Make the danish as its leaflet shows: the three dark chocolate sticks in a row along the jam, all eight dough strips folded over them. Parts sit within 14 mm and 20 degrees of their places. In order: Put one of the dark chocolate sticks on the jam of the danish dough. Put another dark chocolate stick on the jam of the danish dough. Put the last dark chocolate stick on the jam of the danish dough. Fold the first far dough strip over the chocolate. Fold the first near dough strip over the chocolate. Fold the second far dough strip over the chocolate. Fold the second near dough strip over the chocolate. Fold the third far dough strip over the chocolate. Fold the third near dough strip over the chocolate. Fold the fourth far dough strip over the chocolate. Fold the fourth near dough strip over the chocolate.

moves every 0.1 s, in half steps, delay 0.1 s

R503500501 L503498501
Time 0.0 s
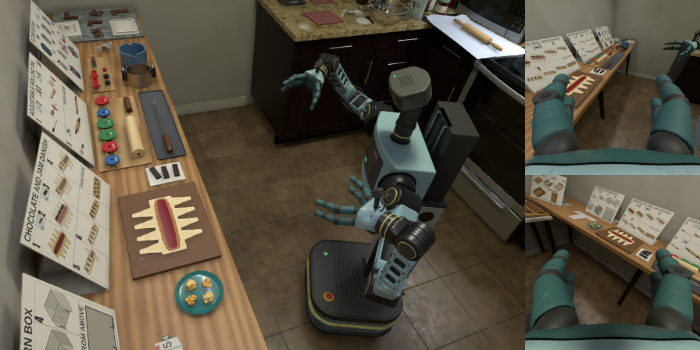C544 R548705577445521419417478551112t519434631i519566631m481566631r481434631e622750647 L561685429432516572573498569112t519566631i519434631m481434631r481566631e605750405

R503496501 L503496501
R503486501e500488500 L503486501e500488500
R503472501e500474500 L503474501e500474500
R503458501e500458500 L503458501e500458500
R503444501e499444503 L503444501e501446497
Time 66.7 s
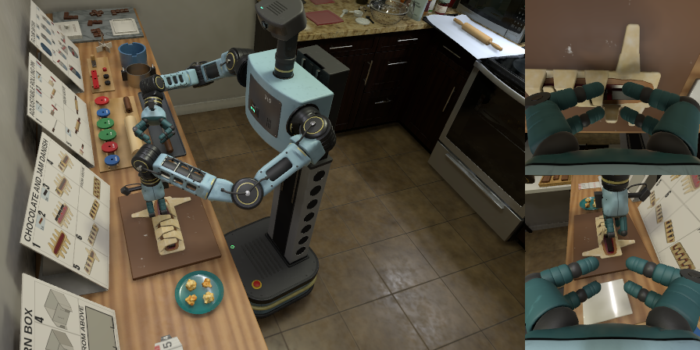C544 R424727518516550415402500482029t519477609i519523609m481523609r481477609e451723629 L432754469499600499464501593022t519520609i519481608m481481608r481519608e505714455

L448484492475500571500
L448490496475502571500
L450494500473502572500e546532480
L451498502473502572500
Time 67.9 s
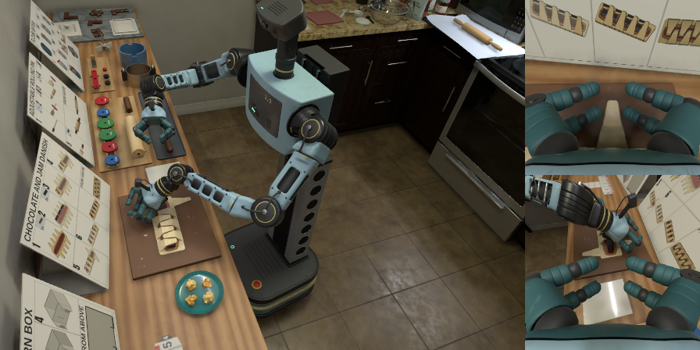C544 R424727518516550415402500482029t519477609i519523609m481523609r481477609e451723629 L410760468425560472465500594027t519522609i519478609m481478609r481521609e522729452

hold
hold
hold
Lt500488500i500511500m500511500r500489500
L502500499t500498499i500503499m500503499r500497499
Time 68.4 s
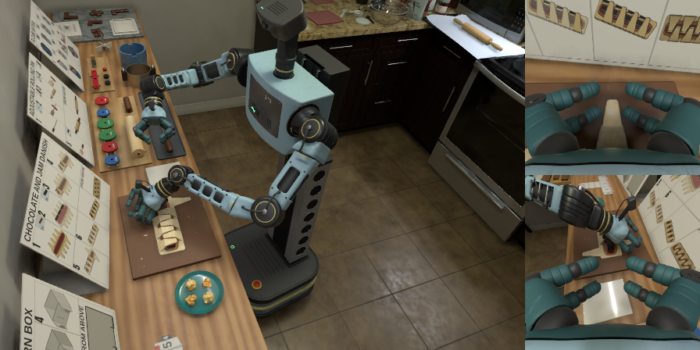C544 R424727518516550415402500482029t519477609i519523609m481523609r481477609e451723629 L410761468425559472465500594027t519522609i519479609m481478609r481521609e522729451

Lt500497500i500504500m500504500r500497500
L502502499t500495500i500505500m500499500r500501500
Lt500496500i500504500
L502500499t500495500i500505500
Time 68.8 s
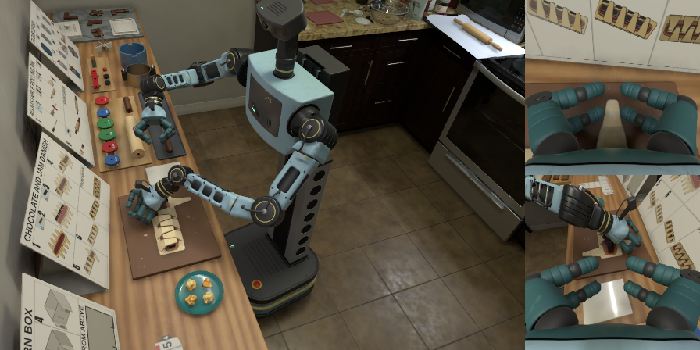C544 R425727518516550415402500482029t519477609i519523609m481523609r481477609e451723629 L410761468425559472465500594013t519514609i519485609m481482609r481518609e522729451

Lt500500499i500501499m500502499r500498499
L502498499t500497497i500505496m500507496r500493496
L502494499t500494495i500509493m500512493r500488493
L502488499i500510493m500513492r500487492
L505480502t500494497i500508495m500512492r500488492
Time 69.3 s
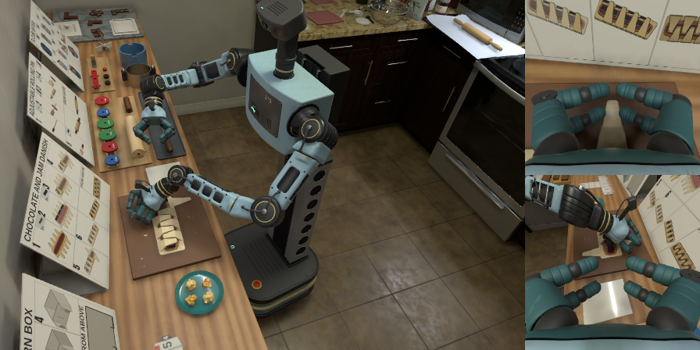C544 R424727518516550415402500482029t519477609i519523609m481523609r481477609e451723629 L410761468425560472465500594003t519510606i519491606m481485608r481516608e522729451

L508474502t500496499i500505498m500511493r500489493
L514466504498500505500
L518462504498500508500i500503499m500511494r500490494
L524462507495500512500t500498499m500509494
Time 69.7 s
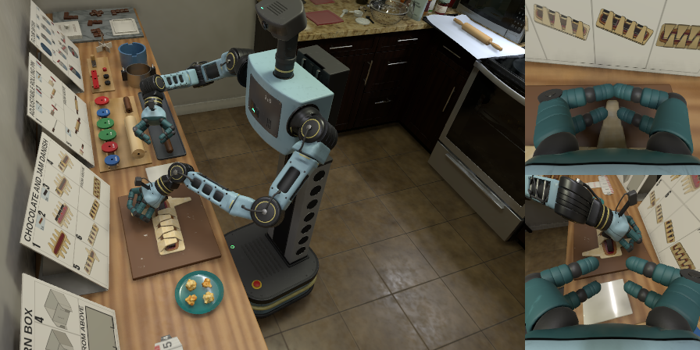C544 R424727518516550415402500482029t519477609i519523609m481523609r481477609e451723629 L411758468424559472465500594000t519507605i519495604m481487608r481514607e522729451

L528462510493500517500t500499500i500502500m500508495r500491495
L534468513491500521500i500501500m500507495r500492495
L541472517491500525500t500499500i500501500m500506496r500493496e547532507
L548478517490500528500t500503503i500495504m500503501r500496501e557542517
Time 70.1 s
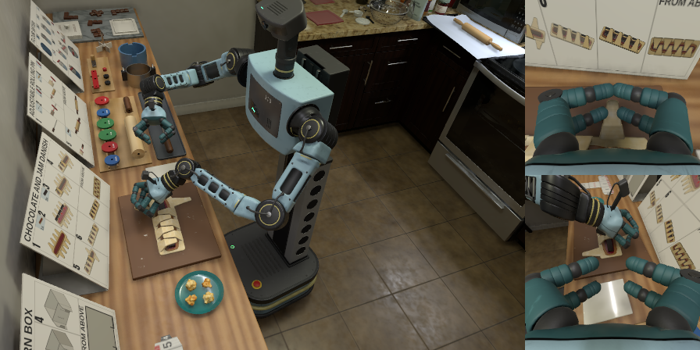C544 R424727518516550415402500482029t519477609i519523609m481523609r481477609e451723629 L414751469420552470465500594000t519507606i519495605m481487608r481513608e526730449

L551484518490500528500m500504501e566550526
L552492520489500526500m500505501r500495501e567550532
L549500519492500523500m500506499e564546534
L544508517493500517500m500507498r500494498e557538533
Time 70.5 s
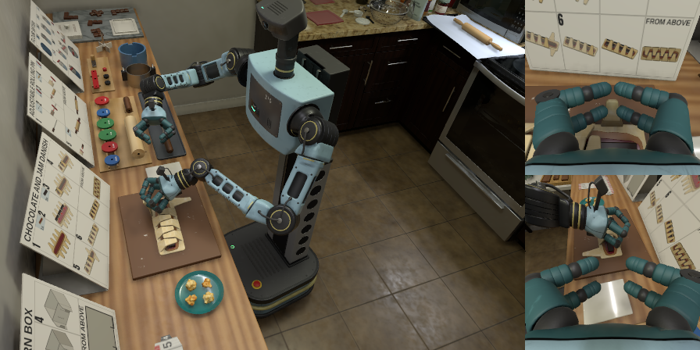C544 R425727518516550415402500482029t519477609i519523609m481523609r481477609e451723629 L421748472413538468465500594003t519510609i519491609m481486611r481513611e535737452

L536512512m500507497e545530528
L524512507m500508496r500494496
L512510505499498503500m500509495r500493496
Lm500504497r500496497
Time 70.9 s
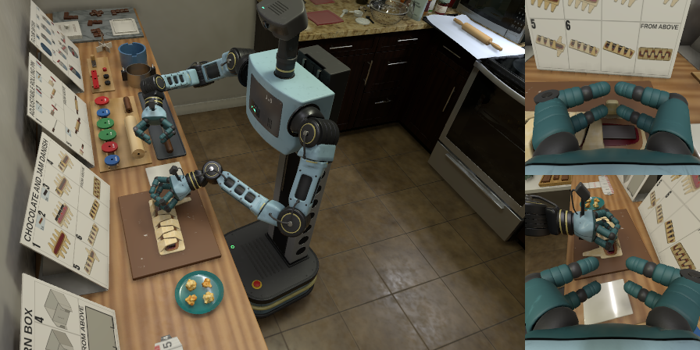C544 R425727518516550415402500482029t519477609i519523609m481523609r481477609e451723628 L427748474411531467465500594004t519510609i519490609m481489611r481511611e543742456

Lm500499500r500501500
Lm500497501r500502500
hold
Lr500502500
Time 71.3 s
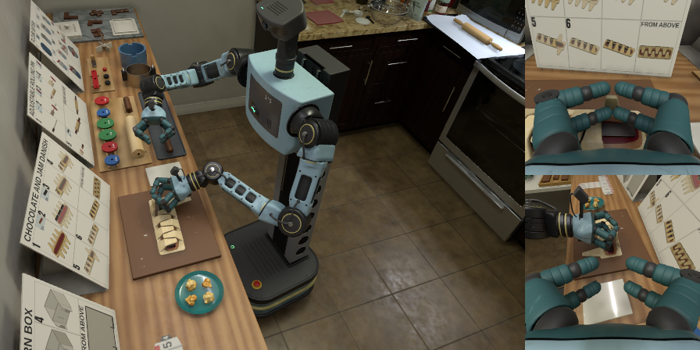C544 R424727518516550415402500482029t519477609i519523609m481523609r481477609e451723629 L428749474411530466465500594004t519510609i519490609m481492609r481509609e544742457

hold
Lm500499500
hold
L504500500t500512500i500489500m500488500r500511500
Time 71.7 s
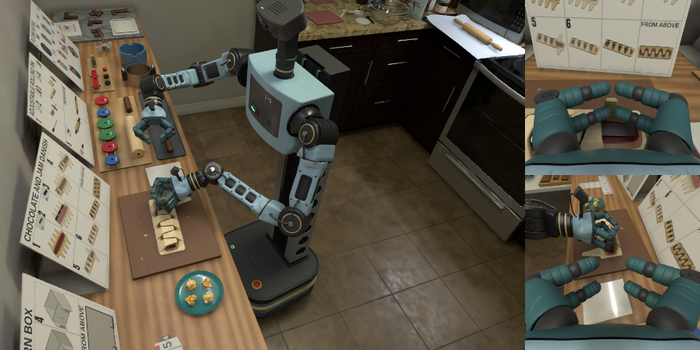C544 R424727518516550415402500482029t519477609i519523609m481523609r481477609e451723628 L428749474411530466465500594004t519510609i519490609m481491609r481510609e544742457

L510504501e509504509
L524502507502500495500i500490500r500510500e518510516
L546494518506500481500e522512515
L571492539513500466500e517510514
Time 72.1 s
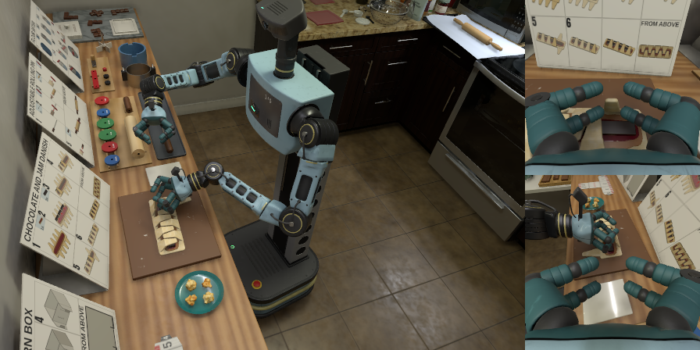C544 R424727518516550415402500482029t519477609i519523609m481523609r481477609e451723629 L429749475411530466465500594024t519521609i519481609m481480609r481520609e545743458

L590498561518500454500e506512519
L591518571519500451500e503512526
L579542566516500457500
L559558550512500468500
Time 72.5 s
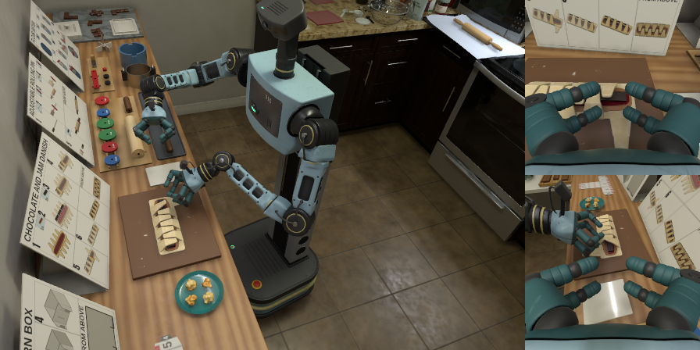C544 R425727518516550415402500482029t519477609i519523609m481523609r481477609e451723628 L439749481417547469465500593027t519522609i519479609m481479609r481522609e548745460

L537564530507500480500
L521552514
L510532506
L505516502
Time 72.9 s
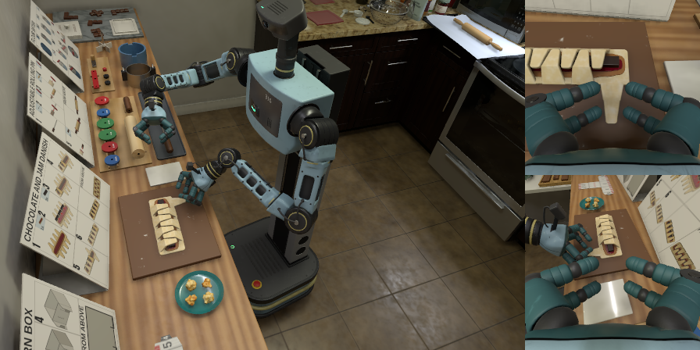C544 R424727518516550415402500482029t519477609i519523609m481523609r481477609e451723628 L448759489427562472465500594027t519522609i519478609m481479609r481522609e550746464

hold
hold
hold
L504500498t500494500i500506500m500506500r500494500
L505500497500502500500t500495499i500504499m500503499r500496499
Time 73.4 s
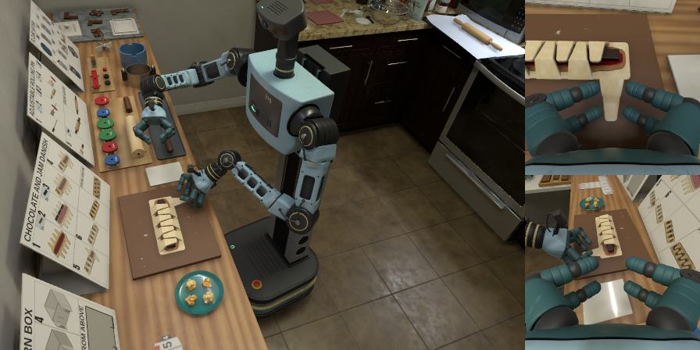C544 R424727518516550415402500482029t519477609i519523609m481523609r481477609e451723628 L449761489427563472465500594027t519522609i519478609m481479609r481522609e551747464

L505502497t500496498i500506497m500506497r500494497
Lt500494496i500511494m500511494r500490494
Lt500492495i500513492m500513492r500487492
L502498499
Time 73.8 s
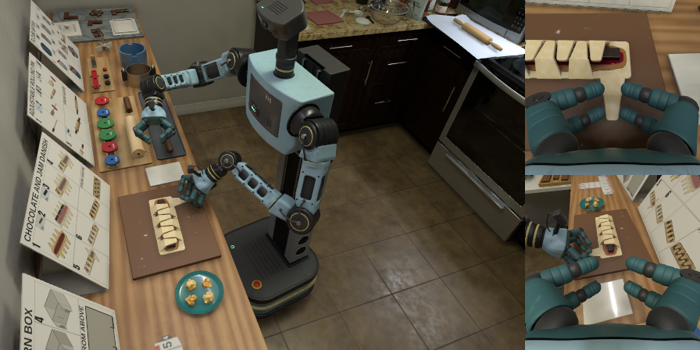C544 R424727518516550415402500482029t519477609i519523609m481523609r481477609e451723628 L449762489427563473465500594017t519517608i519483608m481483608r481517608e552746464

Lt500496498i500504498m500508496r500492496
L502496499t500499499i500501501
L502492499t500499499m500509495r500491495
L500488500
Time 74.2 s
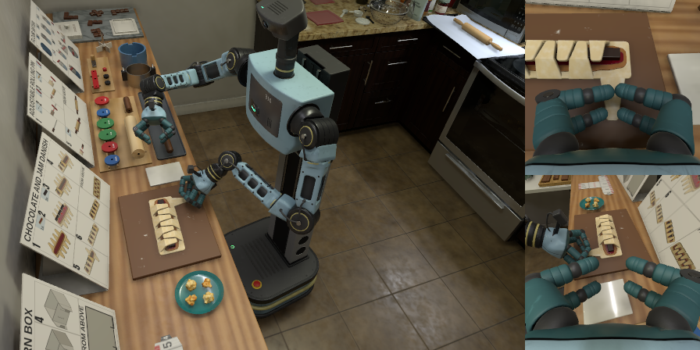C544 R424727518516550415402500482029t519477609i519523609m481523609r481477609e451723628 L449762489427563473465500594000t519510605i519494602m481486607r481514606e552746464

L499482498502500495500
L496478497505500488500t500499499i500501500m500510494r500490494e468498499
L491474496510498476500i500501499m500510493e447496503
L485474494513498466500t500499499
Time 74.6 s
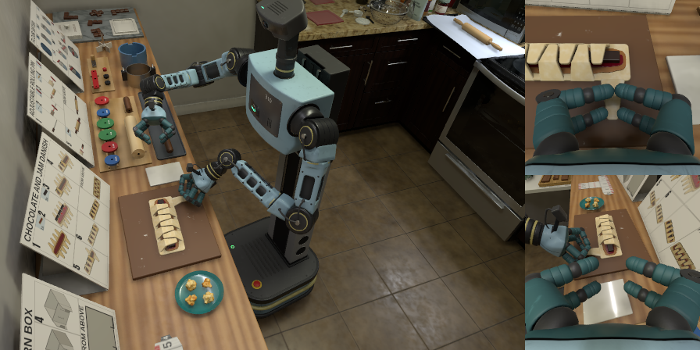C544 R424727518516550415402500482029t519477609i519523609m481523609r481477609e451723628 L449760488428564473465500594000t519510605i519494603m481487607r481514607e550746464

L480476493516500455500r500490493
L476478490519500447500
L476480490521500443500
L475484488523500442500
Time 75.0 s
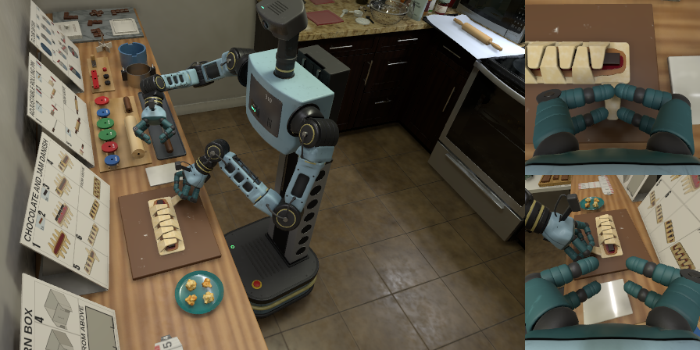C544 R425727518515550415402500482029t519477609i519523609m481523609r481477609e451723628 L446756487445581479465500594000t519509605i519495603m481487607r481514607e537745466

L476488490523500442500
L475492491522502445500m500509494e401448510
L475496491522502447500e407430480
L475498491519502451500r500491494e415418460
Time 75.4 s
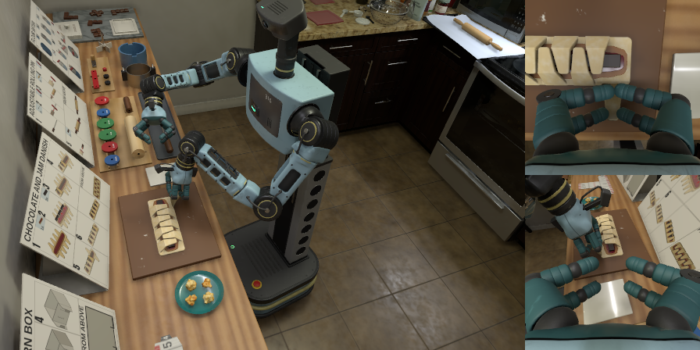C544 R425727518515550415402500482029t519477609i519523609m481523609r481477609e451723628 L443755486473596490465500594000t519509605i519495603m481488607r481513607e521739471

L474500489518500454500e424414461
L473502487517498456500e432418475
L473504487516498462500e440428494
L474506489512498468500e447438508
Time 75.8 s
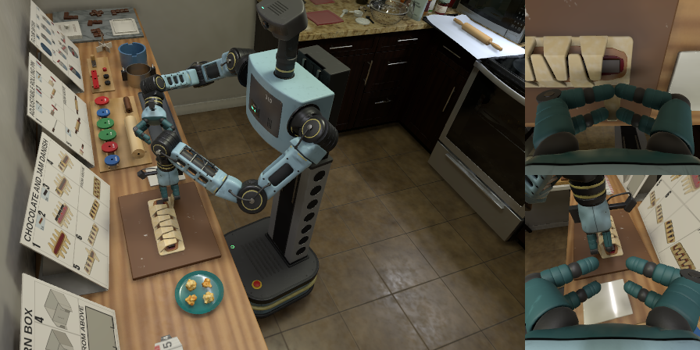C544 R425727518515550415402500482029t519477609i519523609m481523609r481477609e451723628 L439754485500600500466500594000t519509605i519495603m481488607r481512607e508726465

L476508490509498479500e460450510
L479508491505498488500e473460508
L482508492e481470503
L485508492500500500500e487478500
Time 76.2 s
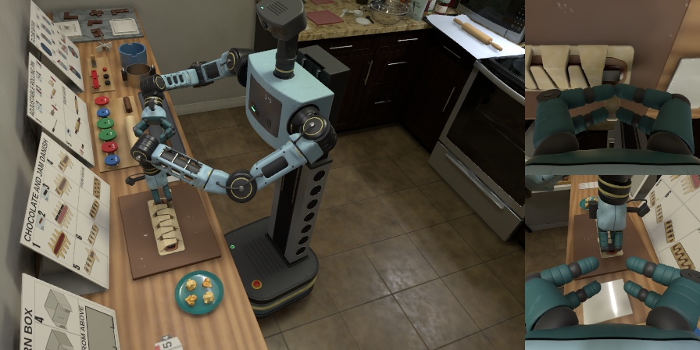C544 R424727518516550415402500482029t519477609i519523609m481523609r481477609e451723629 L435755484516599506465500594000t519509605i519495603m481487607r481512607e500717467

L490508494e492486498
hold
hold
hold
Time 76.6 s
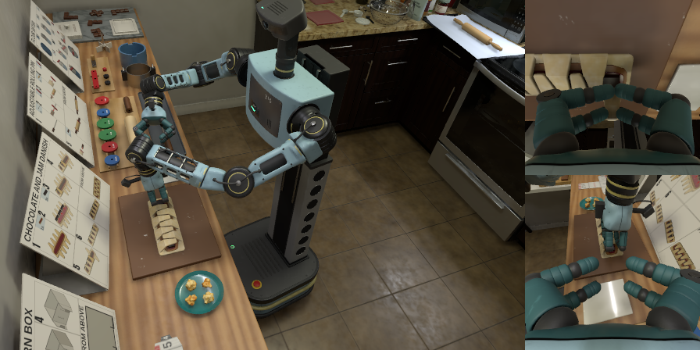C544 R424727518516550415402500482029t519477609i519523609m481523609r481477609e451723629 L433755483517598506466500594000t519509605i519495603m481487607r481513607e498714467

hold
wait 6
L499506498t500501503i500498504m500507498r500493498
L495504496499500503500t500512514i500487516m500495511r500505511
L495484496496504518500t500525521i500471524m500480519r500520519
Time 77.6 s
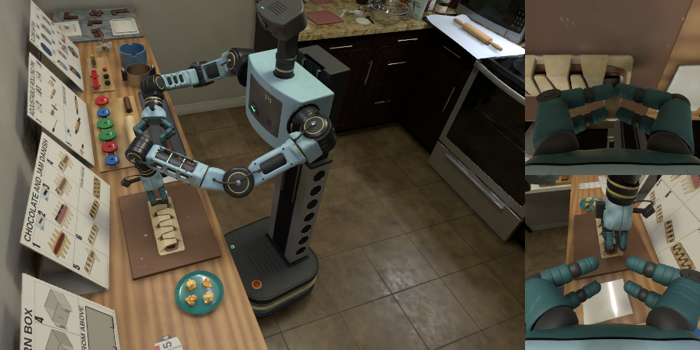C544 R425727518516550415402500482029t519477609i519523609m481523609r481477609e451723629 L433755483517598506466500594000t519510606i519494604m481487607r481513607e498714467

L498460492492508536500t500528519i500468521m500475519r500526519e531512449
L506434481489512551500t500524511m500474514r500527514e554508414
L517422468488516561500t500513505i500483506r500517507e570506398
L524426453488518566500r500509503e586510399
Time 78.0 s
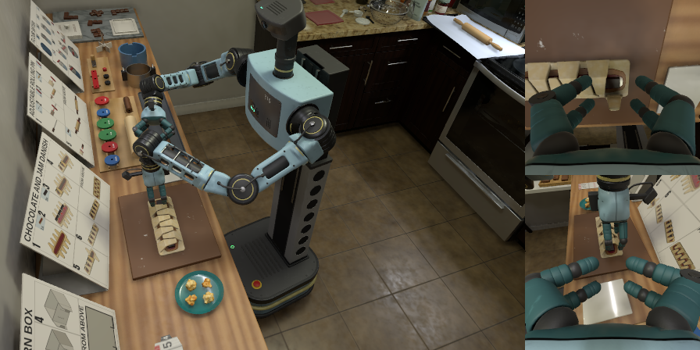C544 R424727518516550415402500482029t519477609i519523609m481523609r481477609e451723629 L431749481498600502470498595060t519540628i519464627m481463628r481538628e502715460

L531434440487520568500
L533440430487520568500
L537442425487520568500
L538442423485520569500e638524436
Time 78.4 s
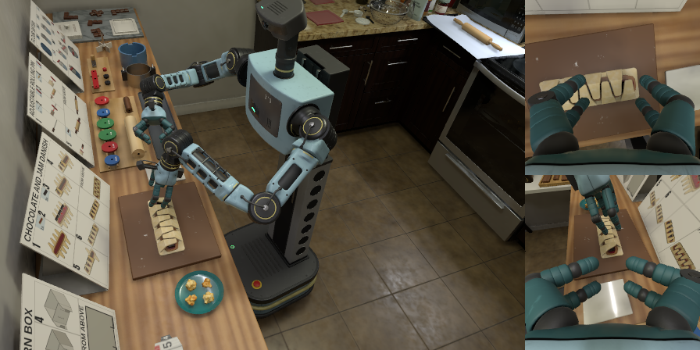C544 R424727518516550415402500482029t519477609i519523609m481523609r481477609e451723629 L434739473466594497480495598070t519543630i519457630m481458629r481543629e517718445

L538444423484520568500
L535450431485518560500
L530458443486514551500
L521472464491510534500
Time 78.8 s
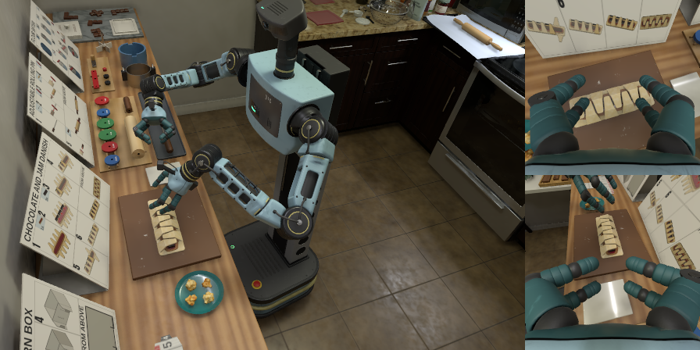C544 R425727518516550415402500482029t519477609i519523609m481523609r481477609e451723629 L439729459431573497493498600070t519543630i519457630m481457629r481543629e539721435

L512484480
hold
hold
hold
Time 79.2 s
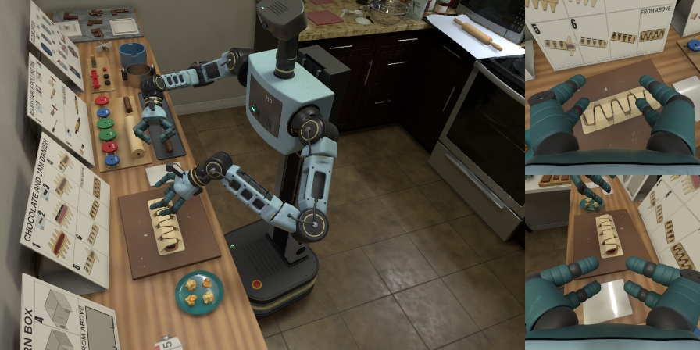C544 R425727518516550415402500482029t519477609i519523609m481523609r481477609e451723629 L441727456424564497496500600070t519543630i519457630m481457629r481543629e549720433

hold
hold
hold
hold
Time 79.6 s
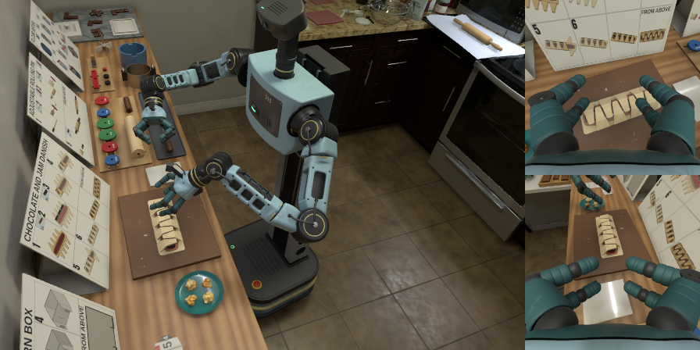C544 R425727518516550415402500482029t519477609i519523609m481523609r481477609e451723629 L441727456423564497496500600070t519543630i519457630m481457629r481543629e549720433

hold
hold
hold
hold
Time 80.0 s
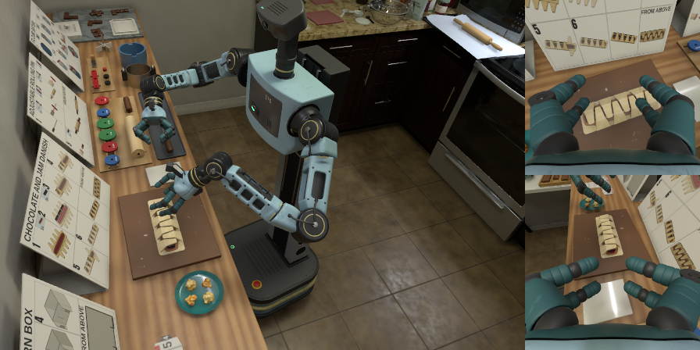C544 R425727518516550415402500482029t519477609i519523609m481523609r481477609e451723629 L441727456423564497496500600070t519543630i519457630m481457629r481543629e549720433

done
